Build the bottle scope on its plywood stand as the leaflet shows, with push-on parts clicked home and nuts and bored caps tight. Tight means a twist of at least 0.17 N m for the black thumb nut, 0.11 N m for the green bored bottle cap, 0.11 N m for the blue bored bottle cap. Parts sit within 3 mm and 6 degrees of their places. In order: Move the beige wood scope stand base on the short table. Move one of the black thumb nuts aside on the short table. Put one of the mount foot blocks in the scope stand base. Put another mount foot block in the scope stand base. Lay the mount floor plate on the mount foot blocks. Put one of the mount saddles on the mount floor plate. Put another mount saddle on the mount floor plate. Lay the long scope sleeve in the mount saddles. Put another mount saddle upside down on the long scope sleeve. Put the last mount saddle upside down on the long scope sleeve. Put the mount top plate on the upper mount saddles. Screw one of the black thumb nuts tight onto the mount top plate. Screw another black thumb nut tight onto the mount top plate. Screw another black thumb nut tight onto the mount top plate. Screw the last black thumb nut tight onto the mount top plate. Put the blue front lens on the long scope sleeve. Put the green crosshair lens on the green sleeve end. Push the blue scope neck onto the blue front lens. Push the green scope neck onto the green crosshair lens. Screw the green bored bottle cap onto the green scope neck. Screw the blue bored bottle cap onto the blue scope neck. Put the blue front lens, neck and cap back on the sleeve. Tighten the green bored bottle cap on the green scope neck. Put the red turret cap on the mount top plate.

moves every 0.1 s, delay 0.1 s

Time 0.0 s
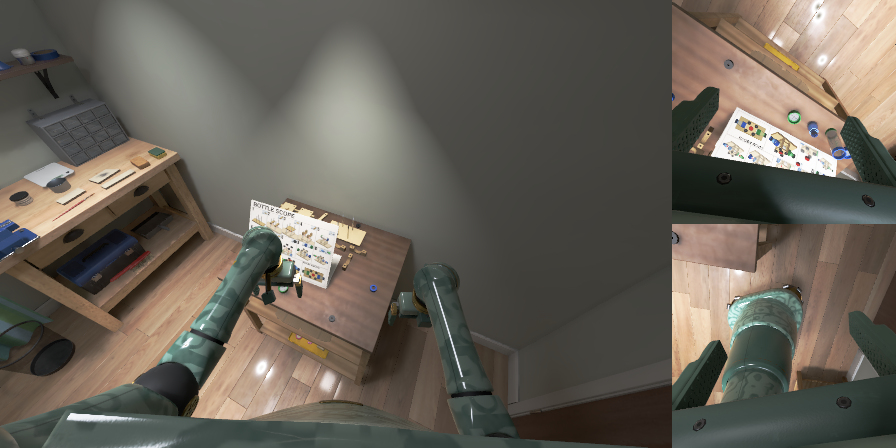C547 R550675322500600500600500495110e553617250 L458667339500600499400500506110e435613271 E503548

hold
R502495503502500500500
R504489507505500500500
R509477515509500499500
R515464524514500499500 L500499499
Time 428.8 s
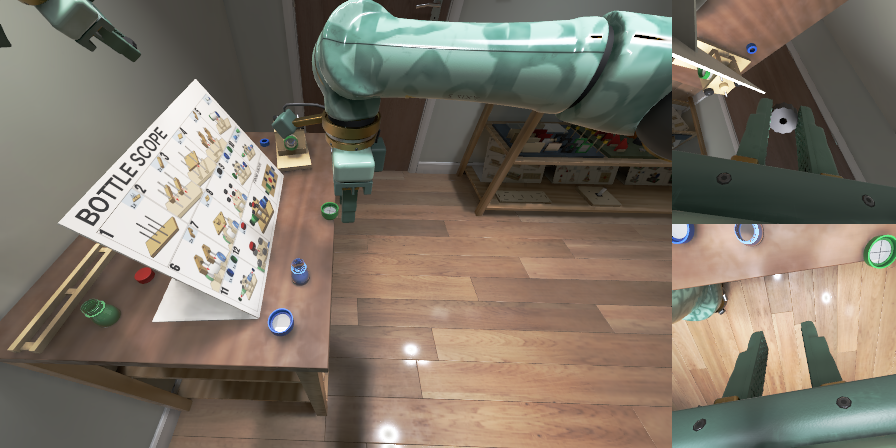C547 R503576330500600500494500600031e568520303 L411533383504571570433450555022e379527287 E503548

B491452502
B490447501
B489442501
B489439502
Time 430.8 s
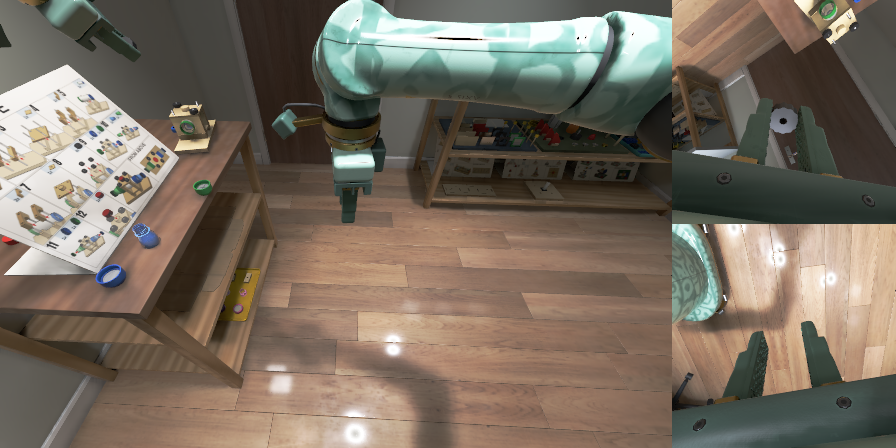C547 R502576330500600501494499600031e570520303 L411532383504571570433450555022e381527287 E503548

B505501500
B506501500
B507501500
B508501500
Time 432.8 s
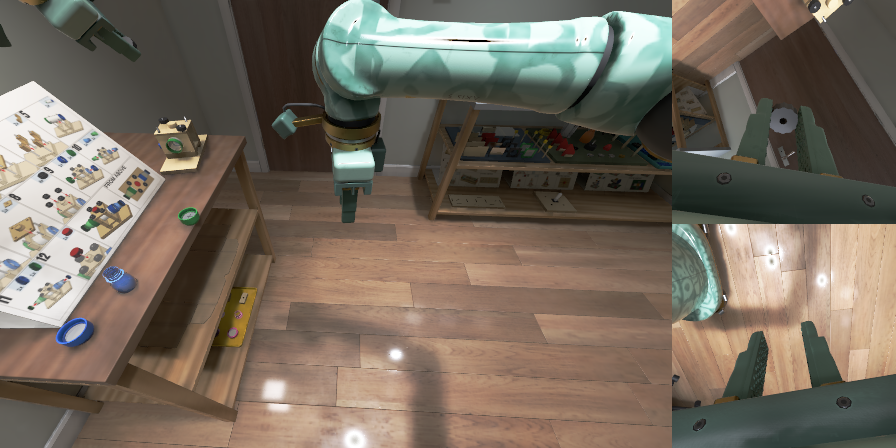C547 R502576330500600501494499600031e570520303 L411532383504571570433450555022e380527287 E503548

B521502501
B521502500
B521501500
B521501500
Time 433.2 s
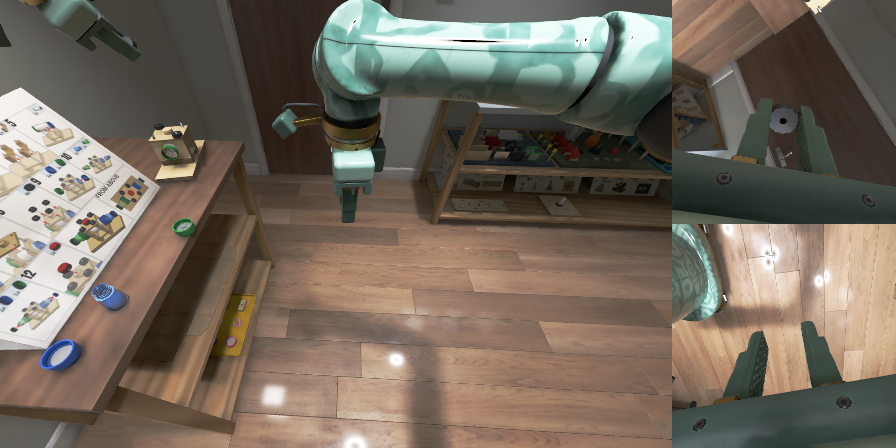C547 R502576330500600500494500600031e570520302 L411532383504571570433450555022e381527286 E503548

B522502501
B522502501
B522502500
B522502500
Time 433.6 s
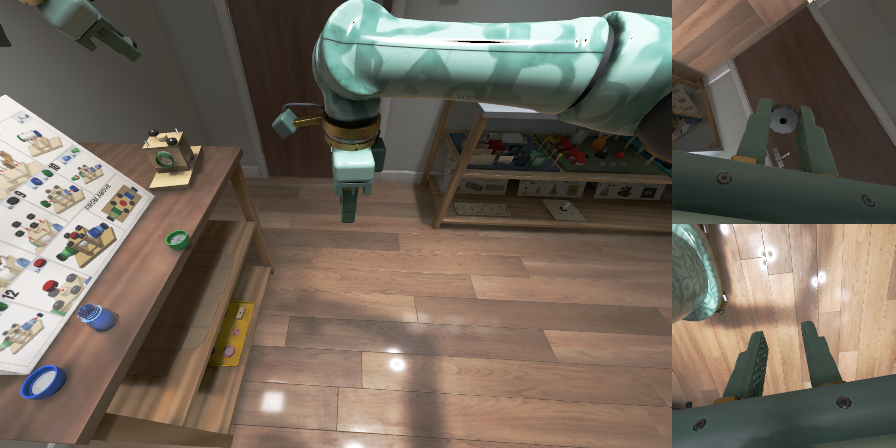C547 R502576330500600500494500600031e570520303 L411532383504571570433450555022e381527287 E503548

B521501500
B521501501
B521502501
B521502500
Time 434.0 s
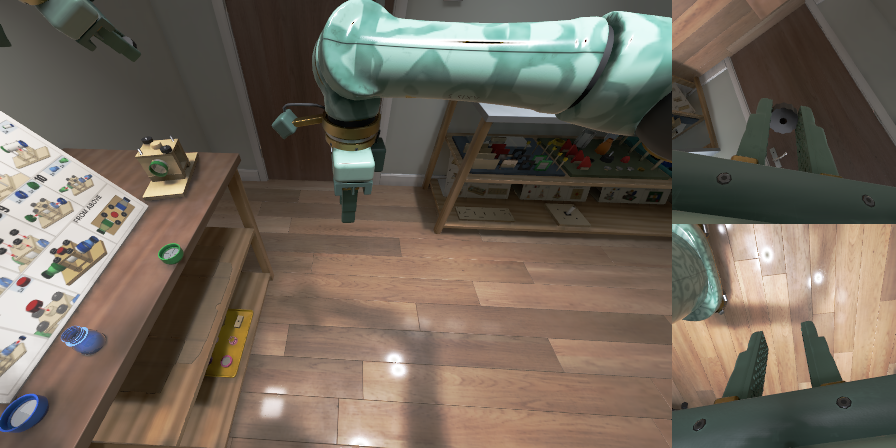C547 R502576330500600501494499600031e570520302 L411532383504571570433450555022e381527286 E503548

B521502500
B520501500
B519501500
B519502501
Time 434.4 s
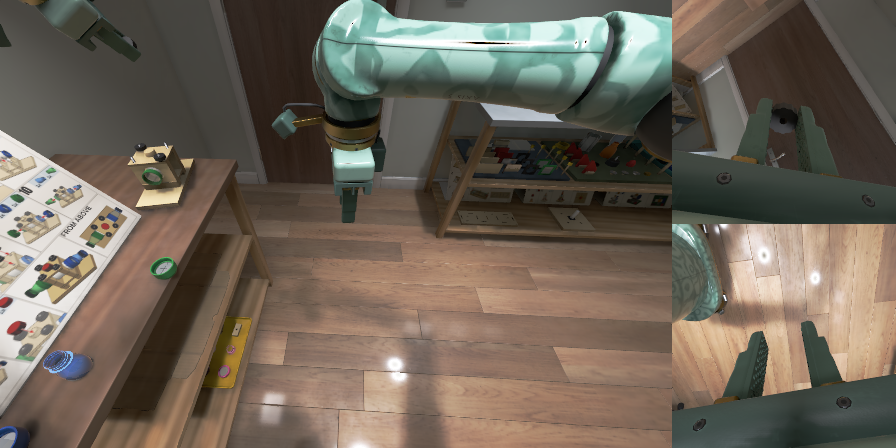C547 R502576330500600500494500600031e570520302 L411532383504571570433450555022e381527286 E503548

B518502501
B517501500
B517501500
B516501500
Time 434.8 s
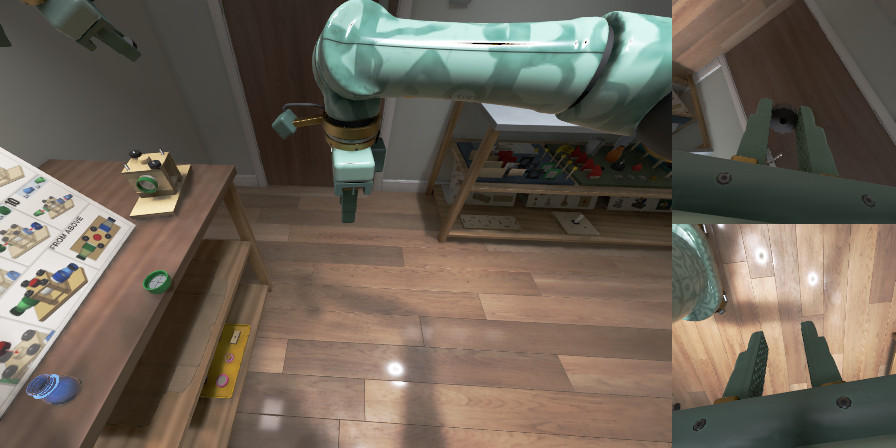C547 R502576330500600501494500600031e570520302 L411532383504571570433450555022e381527286 E503548

B515501500
B515501501
B514501501
B513501500
